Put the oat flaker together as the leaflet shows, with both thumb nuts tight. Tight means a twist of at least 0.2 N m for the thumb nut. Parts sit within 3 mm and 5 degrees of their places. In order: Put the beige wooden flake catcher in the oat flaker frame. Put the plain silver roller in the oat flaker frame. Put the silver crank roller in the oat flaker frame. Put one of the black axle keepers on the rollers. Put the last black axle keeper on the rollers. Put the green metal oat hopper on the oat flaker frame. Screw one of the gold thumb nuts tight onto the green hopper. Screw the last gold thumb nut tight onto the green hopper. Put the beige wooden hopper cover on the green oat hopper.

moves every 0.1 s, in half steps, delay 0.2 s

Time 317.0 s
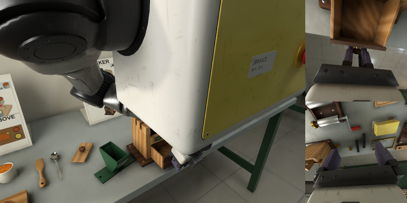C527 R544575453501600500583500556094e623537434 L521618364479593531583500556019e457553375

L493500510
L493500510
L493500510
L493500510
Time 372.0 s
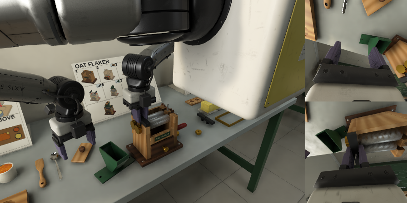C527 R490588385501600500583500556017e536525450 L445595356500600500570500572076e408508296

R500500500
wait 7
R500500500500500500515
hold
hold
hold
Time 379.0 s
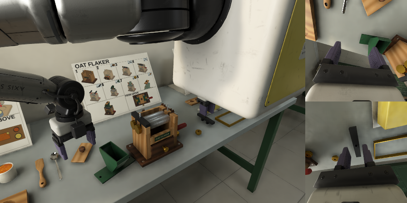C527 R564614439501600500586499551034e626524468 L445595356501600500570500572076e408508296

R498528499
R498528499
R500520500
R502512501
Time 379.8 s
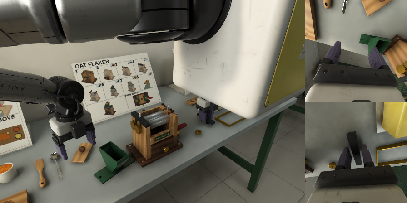C527 R564622439501600500586499550031e624528468 L445595356500600500570500572076e408508296

R500500500500500500494
hold
R500500500500500500494
hold
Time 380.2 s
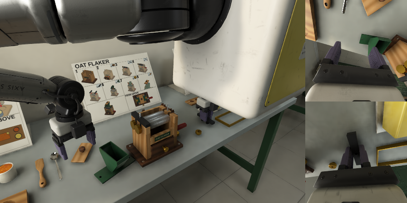C527 R564622439501600500586499550019e624528468 L445595356500600500570500572076e408508296

hold
hold
R500500500500500500494
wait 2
R500494500500500500490
R497484501
R496470502
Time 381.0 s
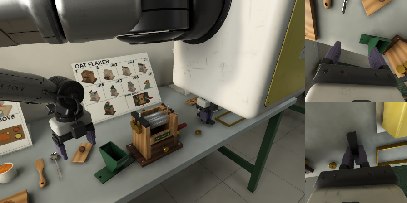C527 R564622439501600500586499550017e624528468 L445595356500600500570500572076e408508296

R496456502
R493440503
R492428502e509460508
R491424503
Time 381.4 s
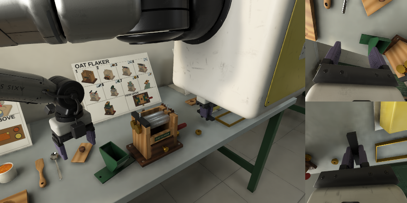C527 R563614439501600500586499550017e626523469 L445595356501600500570500572076e408508296

R489424502
R482426495
R472432488
R460440481500498500500
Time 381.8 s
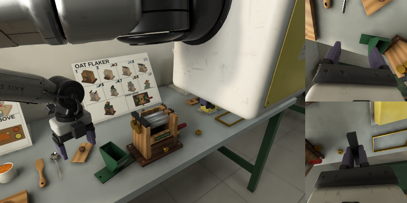C527 R561598440501600500586499550017e627515470 L445595356501600500570500572076e408508296

R450448474500496500500e441482521
R444458468500494500500
R441462466500494500500
R441462463500496500500
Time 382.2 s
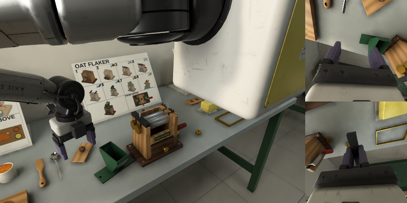C527 R552585435501600500585499552017e616511474 L445595356500600500570500572076e408509295

R442464461499496502500
R441470458499496502500
R442474454500496500500e408492501
R442480450
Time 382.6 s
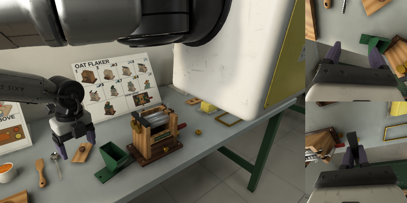C527 R540578428501600500584500555017e603510476 L445595356500600500570500572076e408509295

R444486446
R449492442
R449492442
R447494443
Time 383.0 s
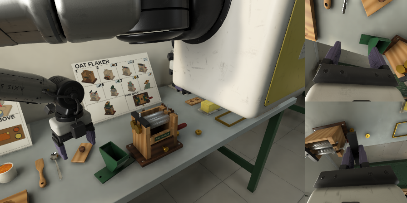C527 R527573415501600500583499556017e578511474 L445595356500600500569500572076e408508296

R452502446
R466520461
R483534482
R494532494e490516493
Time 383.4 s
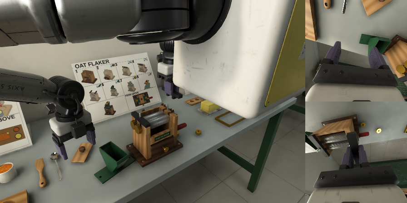C527 R516573403501600500583499556017e562515469 L445595356500600500570500572076e408508296

R498520496
R498508499
hold
hold
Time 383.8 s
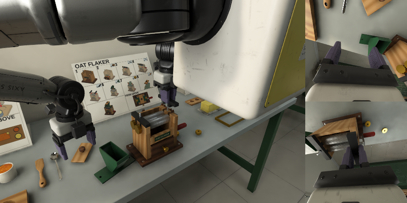C527 R515579402501600500583499556017e560517468 L445595356500600500570500572076e408508296

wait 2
R500500500
R500502500
R501504498
R501506498
R501506498
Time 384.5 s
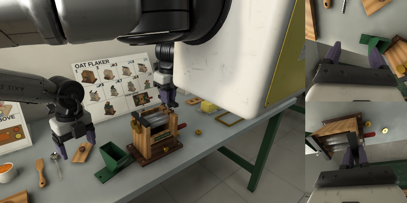C527 R515579402501600500583499556017e560517468 L445595356500600500570500572076e408508296

R500506500
R500508500
R500508500
R503506499
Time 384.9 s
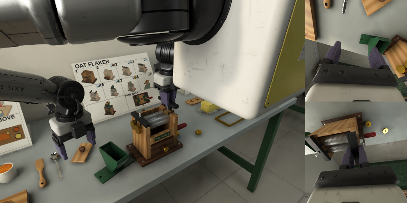C527 R515581402500600500583500556017e560518467 L445595356500600500570500572076e408508296

R503506499
R500508500
R499508502
R500508500500498500500
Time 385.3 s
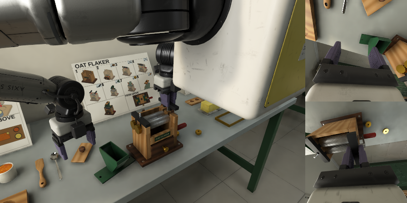C527 R515582402501600500583499556017e560520467 L445595356501600500570500572076e408508296

R500506500
R500506500
R500508500
R500508500
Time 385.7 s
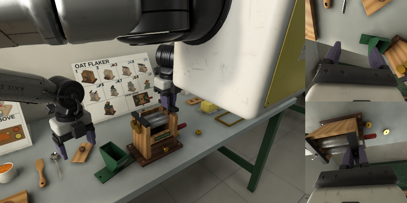C527 R515584402501600500582499557017e560520467 L445595356500600500570500572076e408508296

R500508500
R500508500
R500508500
R500506500
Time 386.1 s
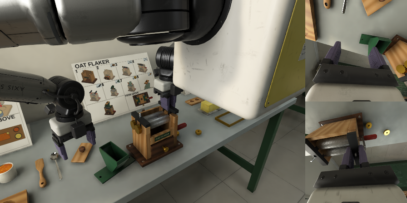C527 R515586402501600500582499557017e561522467 L445595356500600500570500572076e408508296

R500506500
R500508500
R500508500
R500506500
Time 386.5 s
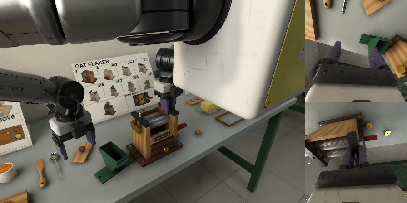C527 R515587402501600500582499557017e561523467 L445595356500600500570500572076e408508296

R500504500
R500500500
hold
hold
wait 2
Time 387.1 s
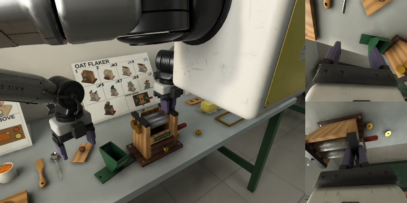C527 R515588402501600500582499557017e561523466 L445595356500600500570500572076e408508296

hold
R500500500500500500515
hold
hold
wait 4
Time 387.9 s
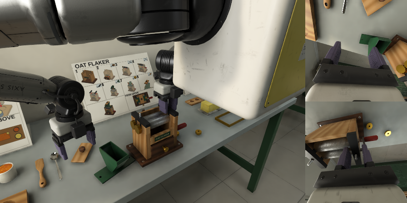C527 R515588402501600500582499557032e561523466 L445595356500600500570500572076e408508296

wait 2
R500496500
R502488501500500500504
R502476501
R500462500500500500503
R505454503500498500500
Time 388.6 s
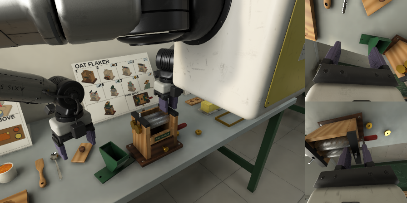C527 R515585402501600500582499557032e561521467 L445595356501600500570500572076e408508296

R514452512500492500500
R515466510501492498500
R507484504
hold
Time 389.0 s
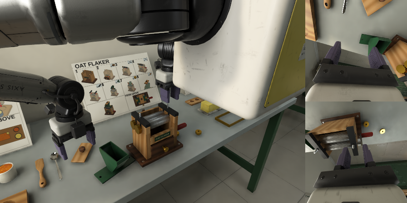C527 R517576403501600500580499560035e562515469 L445595357501600500570500572076e408508296

hold
hold
hold
R518500512500486500500
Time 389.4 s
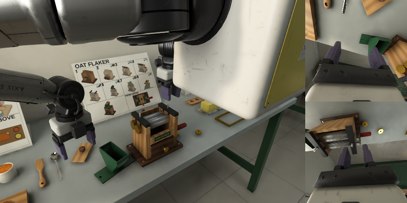C527 R517576403501600501580499560035e562514469 L445595356501600500570500572076e408508296

R537500524500474500505
R545502530500468500500
R545504530498468499500
R545506530498468499500
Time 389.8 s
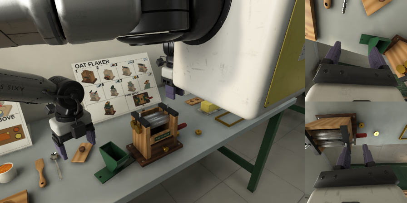C527 R524576408501600501569499572036e570512472 L445595357501600500570500572076e408508296

R545508530500468500500
R543512526500468500500
R541516522500470500500
R533518515500470500500 L502500501
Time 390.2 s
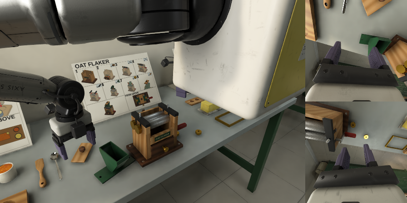C527 R533578414501600500550499587040e582510475 L445595356501600500570500572076e408508296

R526520508500468500500 L505500503
R521522504500468500500e510498499 L511502505
R519524503500470500500 L518502509
R518526502501470498500 L526504512
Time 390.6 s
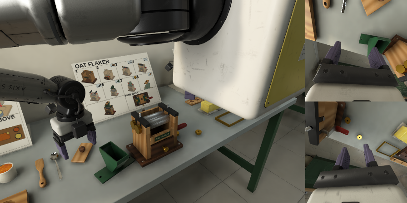C527 R539582416501600500531500595040e588510476 L445595357500600500569500572076e408508296

R517528499500468500500 L529504514
R517530499500468500500 L531504515
R517530499500470500504 L532504517
R518530498500470500500 L532504517
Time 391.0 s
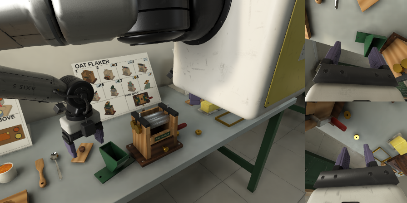C527 R543588416501600501504499600040e590511476 L452596360500600500570500572076e407511304

R518530498500468500500e509518497 L532504517500498500500
R517530499500468500500 L532504517
R516530498500468500500e514524497 L532506517
R514530497500470500500 L531508515
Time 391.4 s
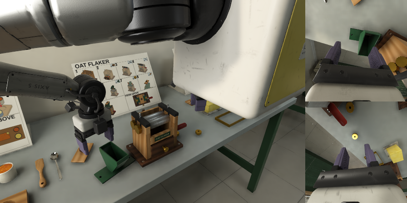C527 R547595416501600501481499598044e591514475 L459597364500600500569500573076e407514313

R511534498500472500500 L529512514500500500503
R508550498502474501500 L524518511
R505564496500480500503 L518526509500500500497
R504562493500486500500 L512526503e504514522
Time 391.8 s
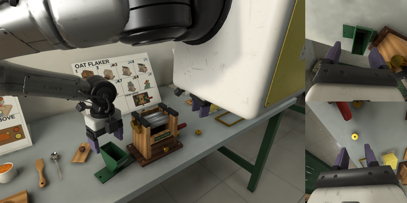C527 R549602416500600501462499592044e592518475 L465599367500600500569500572076e407518319

R501548496500490500500 L508520503
R499532497500492500500 L505514503
R498520499500496500495 L503508502
R500510500500498500500
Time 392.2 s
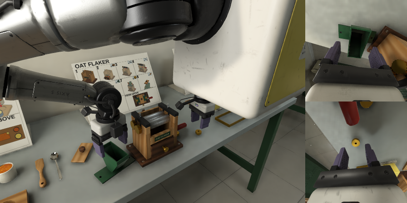C527 R550614415500600501452499588047e589526472 L467604368500600500569500573073e408522325

L500500500
R500500500500500500505
hold
hold
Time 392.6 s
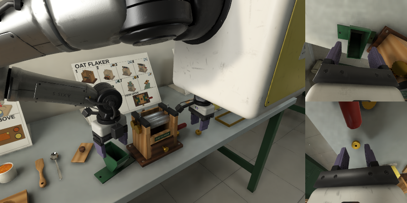C527 R550616415500600501451499587042e589527472 L467605368500600500569500573073e408522325

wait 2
R500502500 L500504500500500500503
R500506500500500500503 L502508501500500500496
R500512500 L502516501
R502518501 L500524500500500500494
R503520499 L500526500500500500494
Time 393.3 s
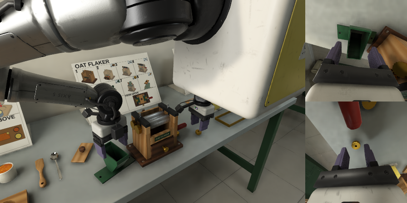C527 R550617415500600501451499587042e588528472 L468606368500600500569500573075e409523325

R501520498500500500494 L503526499500500500494
R501520498 L500526500500500500496
R501518498 L500526500
R500514500500500500504 L500518500
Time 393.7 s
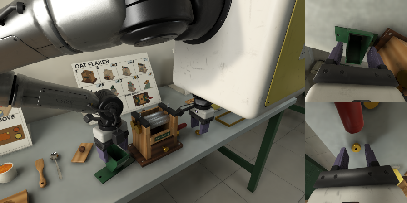C527 R550620415500600501451499587045e588530471 L468611368500600500569500573067e410526326

R499508502 L500510500
L500504500
hold
R500500500500500500494 L500500500500500500494
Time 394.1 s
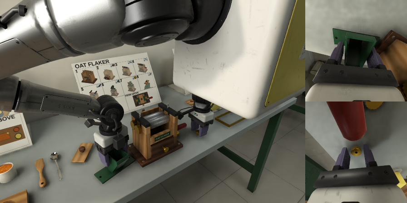C527 R550623415500600501451499587039e588532470 L468615368500600500569500573063e410528327

L500500500
L500500500500500500494
hold
L500500500500500500494
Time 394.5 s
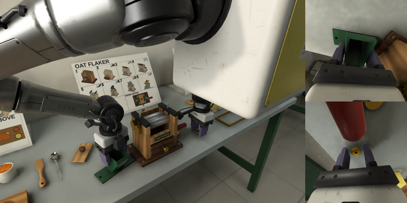C527 R550624415500600501451499587039e588532470 L468615368500600500569500573052e410528327

R500500500500500500494
L500500500500500500494
R500500500500500500494
hold
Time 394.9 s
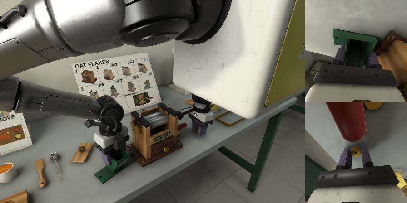C527 R550624415500600501451499587027e588532470 L468615368500600500569500573048e410528327

hold
hold
R500500500500500500494
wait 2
R500496500 L500496500
R500486500e504488501 L500486500e499484502
R500472500e503472499 L500472500e501468503
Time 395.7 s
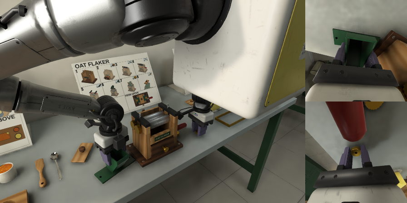C527 R550624415500600501451499587025e588532470 L468615368500600500569500573048e410528327

R500458500e500458500 L501458503e499456502
R500450500e501452503 L500448500e498452499
R500448500e502452504 L500444500e498450496
R500450500e502452501 L500450500e498452496
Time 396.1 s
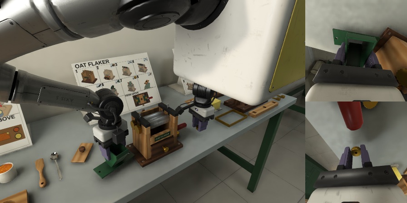C527 R550615414500600501451499587025e589524471 L468606368500600500569500572048e410520327

R500454500e500454500 L500454500e498454499
R499456502e500454500 L500454500e500454500
R500456500e500456500 L500456500e500454500
R500454500e500454500 L499454502e500454500
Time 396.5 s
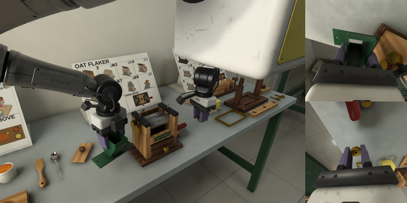C527 R550604414501600501451499587025e589513471 L468596368500600500569500572048e410509327

R500456500e500454500 L500454500e500454500
R499462502e498458499 L500460500e500456500
R500474500e499470497 L500474500e501468503
hold
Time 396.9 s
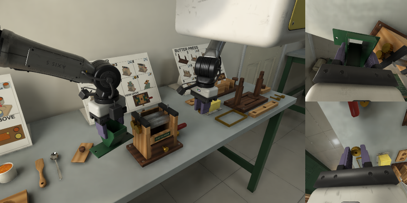C527 R550596415500600501451499587025e589506471 L468587368500600500569500573048e410502327

hold
hold
hold
hold
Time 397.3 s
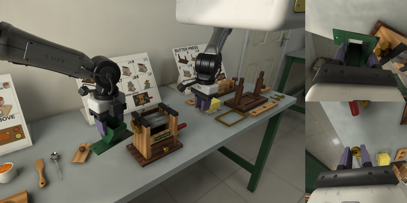C527 R550594414500600501451499587025e589502470 L468585368500600500569500572048e410498327

L500494500
L500488500
L499478502
L499468502501502498500
L497456501
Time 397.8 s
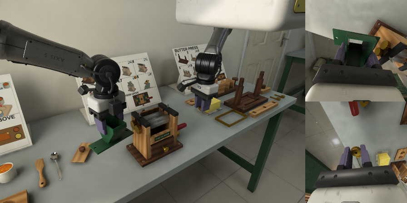C527 R550594414500600501451499587025e589502470 L468584368500600500569500573048e410498327

L500448500500504500500
L502444501
L502446504500504500500
L511452509500504500500e496474517
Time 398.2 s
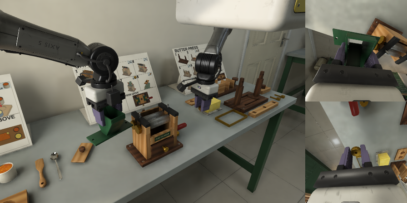C527 R550594414500600501451499587025e589502470 L468574368501600500571499571048e408491324

L523462520500506500500
L534476528500506500500
L542490530500506500500
L546498533500508500500
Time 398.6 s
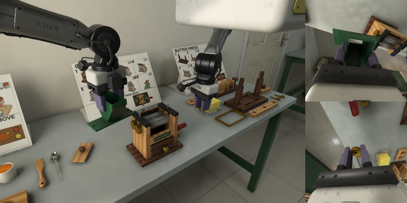C527 R550594414501600501451499587025e589502471 L471564371501600500573499568048e408488331

L544498534500508500500
L543498533500506500500
L544500532500506500500
L544500532501508498500
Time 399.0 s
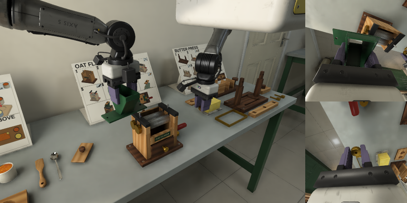C527 R550594414501600501451499587025e589502471 L480564377501600500576499565048e411491342

L544498534501508498500
L543498533500506500500
L543500533500506500500
L546500533500508500500e534504557
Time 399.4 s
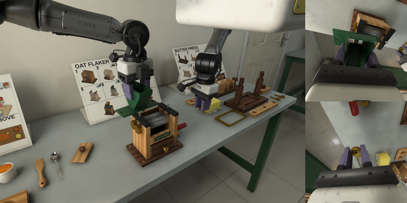C527 R550594414501600501451499587025e589502471 L490564385501600500580499560048e418495358

L544500532500508500500
L532510524
L520520513
L510518507
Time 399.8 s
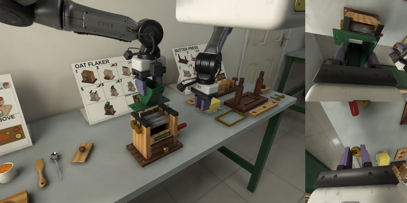C527 R550594415501600501451499587025e589502470 L500564392501600500583499556048e425497368

L505510503
L502504501
hold
hold
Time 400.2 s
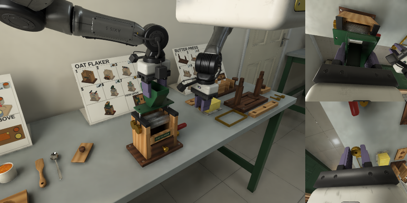C527 R550594414500600501451499587025e589502470 L502568394501600500583499556048e427499369

hold
L500500500
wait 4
L500500500
L500502500
L501504498502500501500
L503506499
L502506501
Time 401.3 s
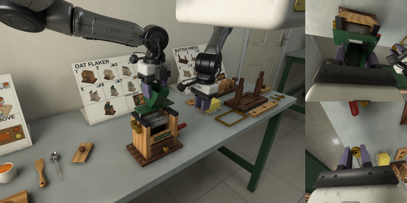C527 R550594414500600501451499587025e589502470 L502569394501600500583499556048e427500369

L499506502
L500504500
L500506500
L500506500
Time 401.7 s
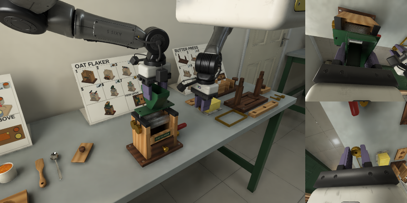C527 R550594414500600501451499587025e589502470 L502570394500600501583499556048e428501369

L500506500
L500506500
L500506500
L500504500
